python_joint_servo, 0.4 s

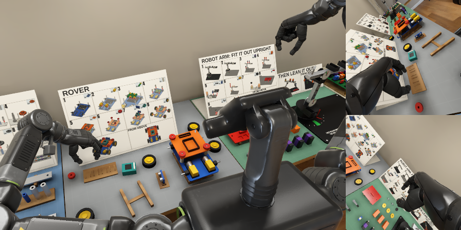R joints 140 56 -75 76 103 -105 4, 461 -349 410, 0 0 -100, 91 42 0, 17, tips 15 24 124, 15 69 126, 6 44 74, -10 40 66, -21 40 59. L joints 112 74 -96 89 127 -80 -65, 463 368 93, -1 0 -100, -18 98 0, 39, tips 15 -20 124, 24 -74 125, 6 -74 125, -10 -40 66, -21 -39 60. Torso joints 182. Base. Camera -156 249 758, 73 -23 -64, -30 -95 0
right.servo_j([2.445, 0.986, -1.313, 1.330, 1.797, -1.826, 0.070])
right.gripper.move(0.017)
right.move_thumb(0.015, 0.024, 0.124)
right.move_index(0.015, 0.069, 0.126)
right.move_middle(0.006, 0.044, 0.074)
right.move_ring(-0.010, 0.040, 0.066)
right.move_little(-0.021, 0.040, 0.059)
left.servo_j([1.961, 1.293, -1.680, 1.557, 2.219, -1.402, -1.141])
left.gripper.move(0.039)
left.move_thumb(0.015, -0.020, 0.124)
left.move_index(0.024, -0.074, 0.125)
left.move_middle(0.006, -0.074, 0.125)
left.move_ring(-0.010, -0.040, 0.066)
left.move_little(-0.021, -0.039, 0.060)
torso.move(0.182)
base.move(0.000, 0.000, 0.000)

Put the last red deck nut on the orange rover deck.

right.servo_j([2.444, 0.985, -1.313, 1.329, 1.796, -1.825, 0.069])
right.gripper.move(0.018)
right.move_thumb(0.016, 0.024, 0.125)
right.move_index(0.015, 0.068, 0.125)
right.move_little(-0.021, 0.039, 0.060)
left.servo_j([1.928, 1.397, -1.675, 1.532, 2.145, -1.307, -1.034])
left.move_thumb(0.015, -0.019, 0.124)
left.move_little(-0.021, -0.039, 0.059)
